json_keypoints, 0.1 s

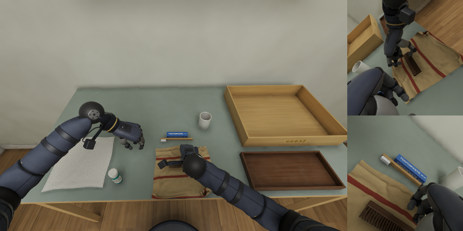R 420 -46 27, 0 1 -100, 100 3 0, 24, tips 17 20 106, 16 74 107, 6 44 74, -10 40 66, -21 39 59. L 434 158 125, 0 0 -100, 1 100 0, 12, tips 15 -27 124, 15 -66 126, 6 -43 75, -10 -40 66, -21 -39 60. Base. Head 0 49. Camera 128 0 673, 66 0 -75, 0 -100 0
{"right": {"points": [420.1, -47.0, 147.3, 398.1, -46.9, 27.3, 442.2, -45.7, 27.3], "thumb": [16.7, 19.8, 106.3], "index": [16.4, 74.2, 107.3], "middle": [6.3, 43.7, 73.9], "ring": [-9.9, 40.1, 65.8], "little": [-21.4, 39.0, 59.3]}, "left": {"points": [434.1, 157.7, 245.4, 434.0, 173.7, 125.4, 433.6, 141.4, 125.4], "thumb": [15.3, -27.2, 124.2], "index": [14.9, -65.9, 125.7], "middle": [5.9, -43.4, 74.9], "ring": [-9.7, -40.1, 66.0], "little": [-21.0, -38.8, 59.8]}, "base": [0.0, 0.0, 0.000], "head": [-0.001, 0.850]}

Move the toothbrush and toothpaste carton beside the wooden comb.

{"right": {"points": [445.2, -45.9, 160.2, 422.6, -45.7, 40.2, 467.9, -44.9, 40.2], "thumb": [16.7, 18.8, 106.3], "index": [16.5, 75.7, 107.3], "middle": [6.3, 43.9, 73.6], "ring": [-10.0, 40.1, 65.7], "little": [-20.8, 39.3, 58.6]}, "left": {"points": [434.5, 157.4, 245.2, 434.4, 173.6, 125.2, 434.0, 141.0, 125.2], "thumb": [14.9, -26.6, 124.3], "index": [14.6, -66.7, 125.8], "middle": [5.7, -43.2, 74.8], "ring": [-9.8, -39.8, 66.1], "little": [-20.8, -38.8, 59.9]}}
